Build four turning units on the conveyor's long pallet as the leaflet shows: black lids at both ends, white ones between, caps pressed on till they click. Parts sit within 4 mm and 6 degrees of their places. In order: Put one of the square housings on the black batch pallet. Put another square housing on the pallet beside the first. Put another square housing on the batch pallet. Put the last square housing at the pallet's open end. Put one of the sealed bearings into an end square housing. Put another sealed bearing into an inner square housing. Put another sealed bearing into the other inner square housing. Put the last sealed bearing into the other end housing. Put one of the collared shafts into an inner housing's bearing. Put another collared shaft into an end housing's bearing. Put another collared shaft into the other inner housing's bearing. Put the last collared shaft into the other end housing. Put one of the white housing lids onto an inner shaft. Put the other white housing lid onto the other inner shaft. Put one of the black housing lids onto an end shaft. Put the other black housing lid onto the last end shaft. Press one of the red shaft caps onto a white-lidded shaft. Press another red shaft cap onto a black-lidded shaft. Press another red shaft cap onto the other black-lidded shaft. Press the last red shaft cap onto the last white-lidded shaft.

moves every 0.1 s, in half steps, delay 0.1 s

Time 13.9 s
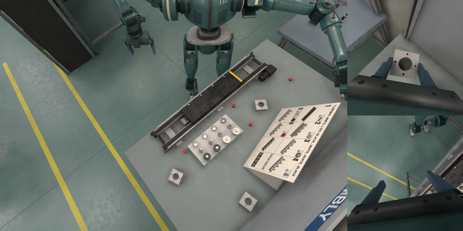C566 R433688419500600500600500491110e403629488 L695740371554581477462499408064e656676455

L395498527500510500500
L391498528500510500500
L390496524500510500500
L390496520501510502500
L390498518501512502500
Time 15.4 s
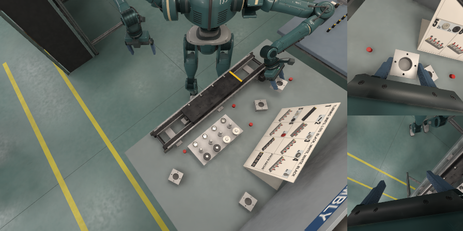C566 R433688419500600500600500491110e403629488 L611738389545581462436499423064e651680445

L393502527500510500500e454526423
L393498527501510502500e442526421
L393496527501512502500e433514418
L392498525500512500500e419498410
L395500520500510500500e406478408
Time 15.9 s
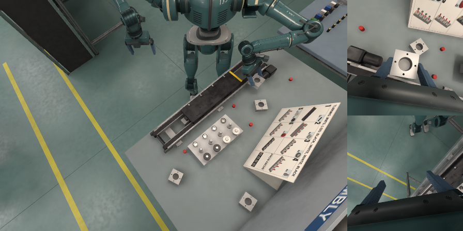C566 R433688419500600500600500491110e403629488 L583738397540581458429499430064e635685423

L397496522500510500500e398468415
L403492526500510500500e394460427
L413492524500510500500e395454442
L426494518502508499500e409458458
L445496511e429470474
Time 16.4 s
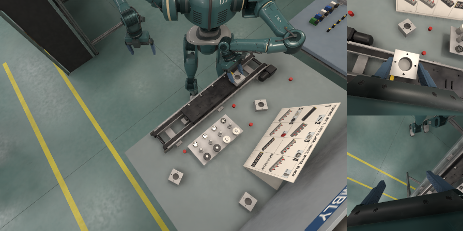C566 R433688419500600500600500491110e403629488 L558737403537581455423500436064e607675405

L462498507501504502500e453482487
L482498504e483492495
Le496496499
hold
hold
hold
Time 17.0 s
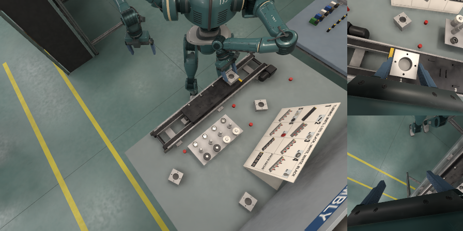C566 R433688419500600500600500491110e403629488 L553737404536582455422499437064e601672403

L498512501e487492498
L498522501499500498500e483488495
L497520499e488494496
L499514498e491500499
L500508500
